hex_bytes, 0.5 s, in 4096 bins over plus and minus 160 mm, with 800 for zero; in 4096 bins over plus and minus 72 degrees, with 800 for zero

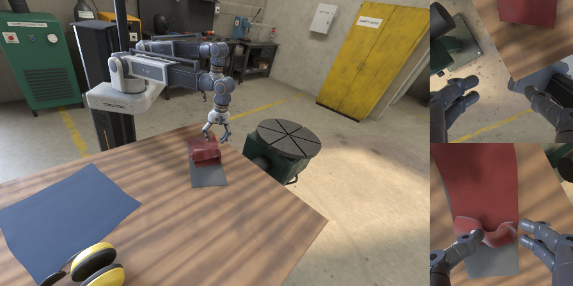R 74 508 714, 0 100 0, 99 0 13, 45, tips 0 -31 145, 12 31 146, -12 31 146. L 47 437 965, 0 100 0, -98 0 -18, 59, tips 0 39 146, 12 -37 147, -12 -37 147. Camera 609, 8 60 80, 99 -14 0

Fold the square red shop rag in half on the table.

5A093F7AF7E38037E194F800800800800800800800800800800800800800800800886800800800800800800800800800
